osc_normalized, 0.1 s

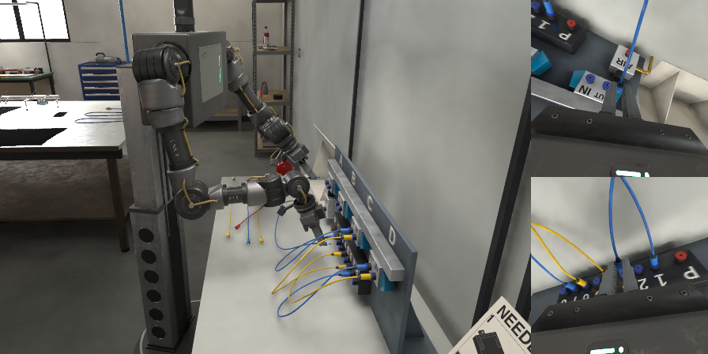R 526 -158 86, 41 5 -91, -9 100 1, 12. L 464 109 201, 61 9 -79, -35 92 -17, 11. Base. Camera 580 -1268 731, -19 91 -37, 98 21 0

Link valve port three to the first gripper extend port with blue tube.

[0.007, -0.002, -0.022, -0.005, 0.005, 0.053, 1.00, 0.013, -0.037, -0.017, -0.001, -0.017, -0.043, 1.00, 0.000, 0.000, 0.000]
